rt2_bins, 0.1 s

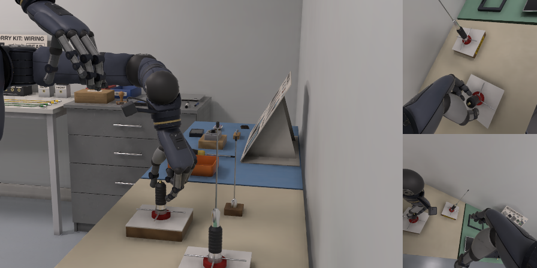R 509 -61 348, 0 0 -100, 100 0 0, 96, tips 15 -12 123, 21 106 124, 4 106 125, -13 107 122, -28 104 102. L 566 138 92, -41 9 -91, -88 20 42, 20, tips 15 -22 125, 15 -71 125, 6 -43 74, -10 -40 66, -21 -39 59. Camera 1081 -709 450, -43 87 -23, 89 45 1

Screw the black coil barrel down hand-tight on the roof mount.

0 128 128 128 128 128 128 0 128 128 128 128 128 128 128 128 128 128 128 128 128 128 128 128 128 128 128 127 170 202 128 128 128 128 128 128 128 128 128 128 128 128 128 128 128
